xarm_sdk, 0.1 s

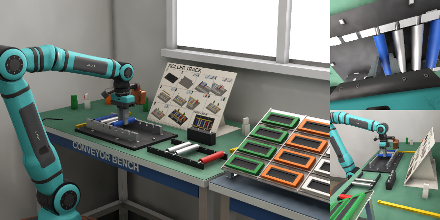R 403 105 877, 1 0 -100, -29 96 0, 24. Base. Camera -496 -1936 1508, 46 85 -25, 88 -48 -1
arm.set_servo_cartesian([402.7, 104.9, 877.2, -179.9, 0.6, -163.1])
arm.set_gripper_position(185)
base.move(0.0, 0.0, 0.0)

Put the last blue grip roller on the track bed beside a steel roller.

arm.set_servo_cartesian([402.7, 105.3, 871.4, -180.1, 0.1, -163.0])
arm.set_gripper_position(1)
